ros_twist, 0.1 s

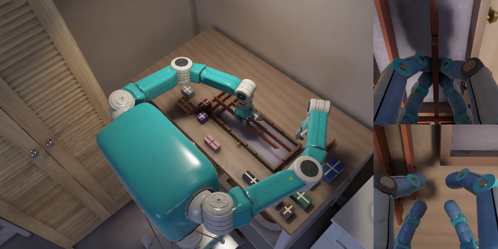R 602 -214 82, 1 0 -100, 71 71 0, 33, tips 0 -23 123, 23 0 123, 0 23 124, -24 0 123. L 469 33 91, 0 0 -100, -71 -70 0, 6, tips 0 9 123, 10 0 123, 0 -10 123, -10 0 123. Base. Camera -121 -517 1261, 27 50 -82, 77 -62 -13

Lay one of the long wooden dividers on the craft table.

right_twist: {linear: {x: -0.062, y: 0.188, z: 0.002}, angular: {x: -0.01, y: 0.00, z: -0.04}}
right_gripper: {position: 0.032}
right_thumb: {thumb_x: 0.000, thumb_y: 0.000, thumb_z: 0.000}
right_index: {index_x: 0.000, index_y: 0.000, index_z: 0.000}
right_middle: {middle_x: 0.000, middle_y: 0.000, middle_z: 0.000}
right_ring: {ring_x: 0.000, ring_y: 0.000, ring_z: 0.000}
left_twist: {linear: {x: 0.007, y: 0.250, z: -0.001}, angular: {x: 0.00, y: 0.00, z: 0.00}}
left_gripper: {position: 0.000}
left_thumb: {thumb_x: 0.000, thumb_y: 0.000, thumb_z: 0.000}
left_index: {index_x: 0.000, index_y: 0.000, index_z: 0.000}
left_middle: {middle_x: 0.000, middle_y: 0.000, middle_z: 0.000}
left_ring: {ring_x: 0.000, ring_y: 0.000, ring_z: 0.000}
cmd_vel: {linear: {x: 0.000, y: 0.000}, angular: {z: 0.00}}
